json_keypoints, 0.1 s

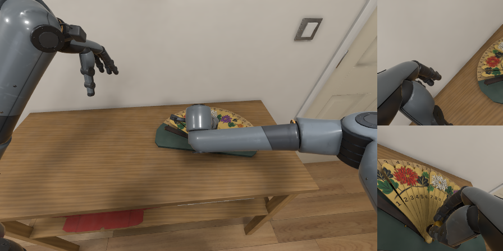R 584 12 80, 3 -1 -100, 94 -34 3, 9, tips 22 37 123, 25 64 125, 6 61 124, -13 40 67. L 516 319 345, 0 0 -100, -100 0 0, 96, tips 17 13 122, 29 -106 123, 6 -107 125, -18 -107 121. Base. Head 8 45. Camera 130 12 589, 70 10 -71, 14 -99 0
{"right": {"points": [581.2, 13.0, 199.5, 570.7, 17.5, 79.1, 598.3, 7.4, 79.9], "thumb": [22.1, 36.9, 123.3], "index": [25.0, 64.0, 125.1], "middle": [5.6, 61.5, 124.3], "ring": [-13.1, 40.4, 66.6]}, "left": {"points": [515.7, 319.0, 465.4, 457.7, 318.9, 345.4, 573.7, 318.9, 345.4], "thumb": [16.8, 12.6, 122.0], "index": [29.1, -106.0, 123.5], "middle": [5.6, -106.9, 124.6], "ring": [-18.0, -107.0, 121.0]}, "base": [0.0, 0.0, 0.000], "head": [0.145, 0.791]}

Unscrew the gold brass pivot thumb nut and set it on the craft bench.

{"right": {"points": [581.2, 11.6, 200.3, 574.2, 12.6, 80.1, 594.1, 10.6, 80.6], "thumb": [21.7, 51.4, 117.9], "index": [24.5, 58.5, 123.8], "middle": [5.6, 52.6, 120.2], "ring": [-13.3, 40.5, 66.0]}, "left": {"points": [515.6, 319.2, 465.2, 457.5, 319.1, 345.3, 573.5, 319.2, 345.2]}}
